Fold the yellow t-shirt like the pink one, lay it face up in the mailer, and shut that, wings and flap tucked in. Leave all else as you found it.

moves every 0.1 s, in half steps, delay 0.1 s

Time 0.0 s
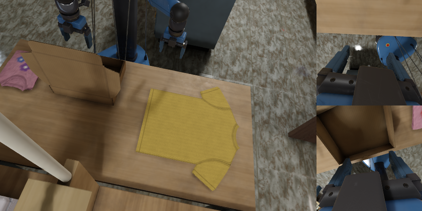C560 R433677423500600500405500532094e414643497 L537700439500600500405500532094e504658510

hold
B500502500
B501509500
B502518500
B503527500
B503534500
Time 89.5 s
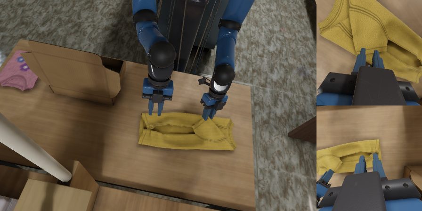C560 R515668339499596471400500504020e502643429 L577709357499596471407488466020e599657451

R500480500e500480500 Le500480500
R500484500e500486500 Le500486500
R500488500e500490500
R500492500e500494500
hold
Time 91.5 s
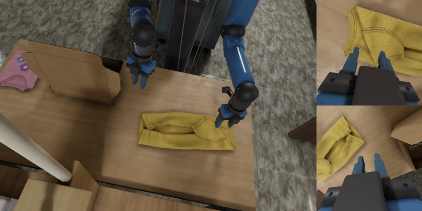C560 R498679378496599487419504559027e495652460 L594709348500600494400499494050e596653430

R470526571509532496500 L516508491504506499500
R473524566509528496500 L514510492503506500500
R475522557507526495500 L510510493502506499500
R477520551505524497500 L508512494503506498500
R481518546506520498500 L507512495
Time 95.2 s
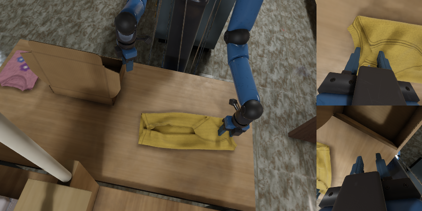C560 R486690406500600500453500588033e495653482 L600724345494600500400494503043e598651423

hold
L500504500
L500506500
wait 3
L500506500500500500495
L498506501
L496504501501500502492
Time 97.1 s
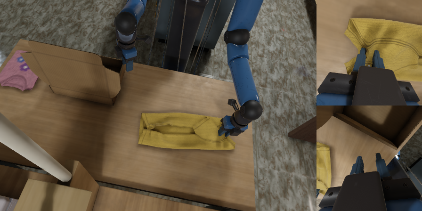C560 R486690406500600500453500588033e495653482 L598724345490599500401490504021e598651423

L494506502
L495508503498500501495
L494506502500500503500
L494506502501500502495
L494506502
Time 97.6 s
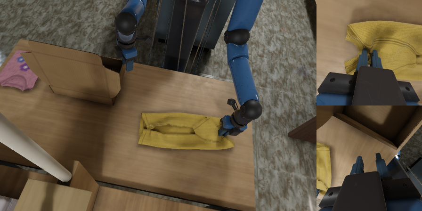C560 R486690406500600500453500588033e495653482 L596724345488599500401488504007e598651423

L495506503501500502497
hold
hold
hold
L498508501502500499497
hold
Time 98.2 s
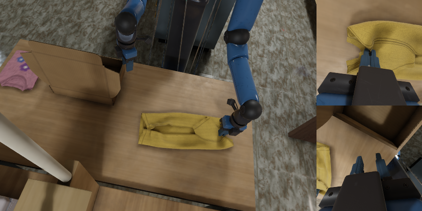C560 R486690406500600500453500588033e495653482 L596724345487599500401487503005e598651423

hold
hold
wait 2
L498496501500500497500
L497492502501500494500
L494488502500500493500
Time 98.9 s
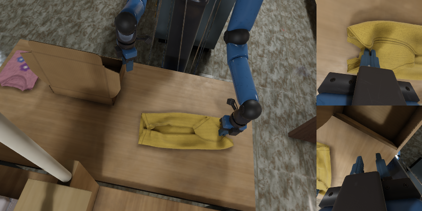C560 R486690406500600500453500588033e495653482 L596723345489599500401489503004e598651423

L493482500500500493500
L493478500500500493500
L491474501500500490500
L487470502499500488500
L484468502501500487500
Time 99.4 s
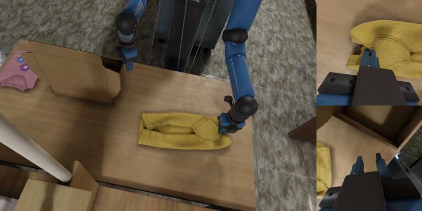C560 R486690406500600500453500588033e495653482 L593718345497600500400497503004e596652424

L481466501501500487500
L478464501500500486500
L471460501498500484500
L464456501497500482500
L460458502499500481500
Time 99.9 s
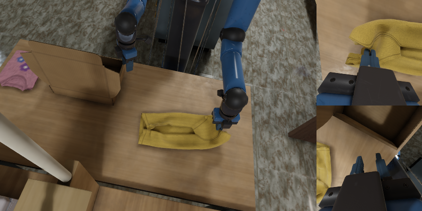C560 R486690406500600500453500588033e495653482 L586706345513599498401513503004e593652425

L457462501499500481500
L456466500497500482500
L457472501497500485500
L457478501498500487500
L458482503498500487500
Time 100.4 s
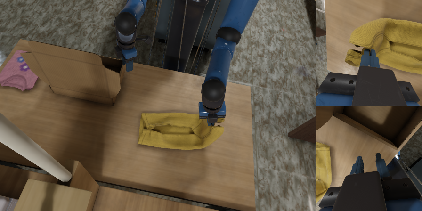C560 R486690406500600500453500588033e495653482 L573697345529596496404529503004e587650421

L462486502496500488500
L464488501497500490500
L467490502499500491500
L471492501498500494500
L473494500498500494500
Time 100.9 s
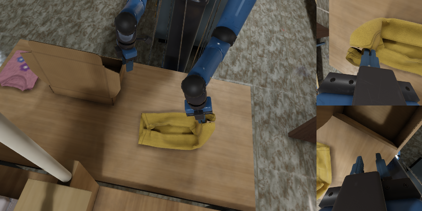C560 R486690406500600500453500588033e495653482 L564694346538592494407538502004e582649418

L477494502498500494500
L487496502
hold
L500500500
hold
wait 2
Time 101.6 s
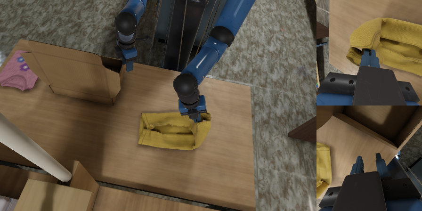C560 R486690406500600500453500588033e495653482 L560694346540591493408540502004e580648417

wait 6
L488500501499502498500
L476502500498502497500
L470502499498500497500
L468504501498500497500
L464506501498500497500
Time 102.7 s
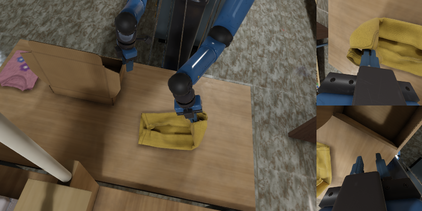C560 R486690406500600500453500588033e495653482 L555694346542591492409542502004e577647416

L460508502498500497500
L458510500498500497500
L456512500497502495500
L454518501
L454520501498500497500
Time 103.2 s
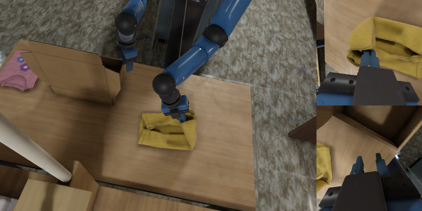C560 R486690406500600500453500588033e495653482 L544697346545588489411546501004e569644412

L454526501497500500500
L457532501
L461534501498502501500
L466534500
L471532501498500501500
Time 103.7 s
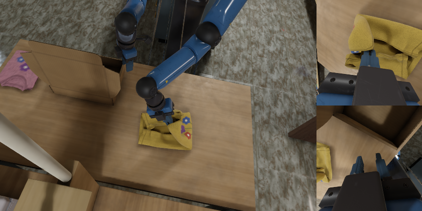C560 R486690406500600500453500588033e495653482 L532706346546588487412547501004e560638408

L478528501
L483522500
L486520500
L488518501
L491516501
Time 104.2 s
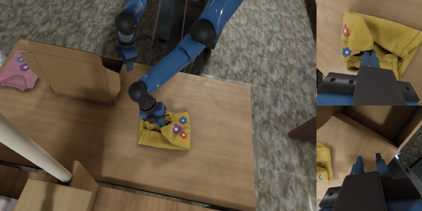C560 R486690406500600500453500588033e495653482 L527713346546588487411546500004e555634405

L494512502
L497510502
L497506500
hold
hold
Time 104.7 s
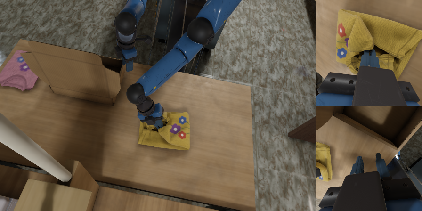C560 R486690406500600500453500588033e495653482 L525716347546588487411546501004e553632403

hold
hold
L497498500502500506510
L493496500502500513516
L494496502502500516500
L493498500500500514526
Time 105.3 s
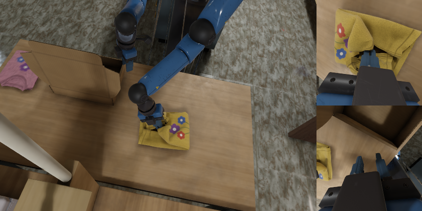C560 R486690406500600500453500588033e495653482 L524715347538592488408539501004e557635406

L490498500502500513500
L490500500504500517518
L490500500505500521500
L491502501505500524505
L488502501506500525500
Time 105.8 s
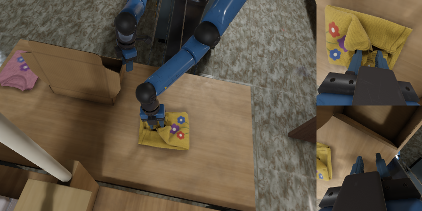C560 R486690406500600500453500588033e495653482 L521715347521597491402522502040e563639408

L488504501505502524500
L486502500503502518500
L486502500503500510500
L483502500500500507500
L483504500500500507500
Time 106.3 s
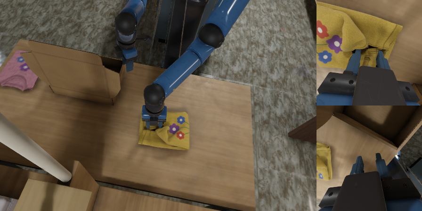C560 R486690406500600500453500588033e495653482 L517716347507600494400507503040e566641409

L481502501502500506500
L480500500502500506500
L480502502500500507500
L480502502500500507500
L480502502
